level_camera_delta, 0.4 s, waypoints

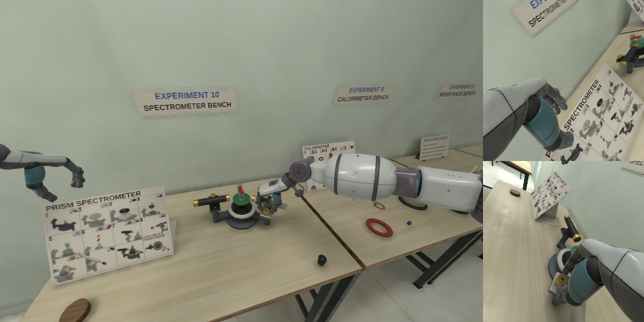R 118 548 539, 0 100 -2, -94 1 35, 13, tips 22 37 153, 23 84 155, 9 56 87. L -602 348 433, 0 100 0, -19 0 -98, 52, tips 21 -22 153, 33 -94 154, 9 -95 154. Base. Head -9 29. Camera 1555, 0 48 88, 100 0 0

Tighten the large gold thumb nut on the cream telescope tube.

R500500500500500500494t481506500i518494500m500500500 L500500500500500500501t500501500m500499500 B500500500 E500500
